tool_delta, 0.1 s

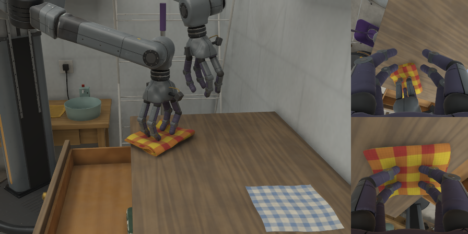R -43 500 1106, 0 100 0, -68 0 -74, 44, tips 22 -31 176, 22 32 176, -22 32 176, -22 -31 176. L 105 380 1199, 18 98 2, 52 -7 -85, 59, tips 22 39 176, 22 -39 176, -22 -39 176, -22 39 176. Camera 1314, 1 38 93, 100 -1 0

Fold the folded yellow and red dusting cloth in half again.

R500498502500500517501t500499500i500499500m500498501r500499501 L500500500500500500499t500501500i500500500m500501500r500500500
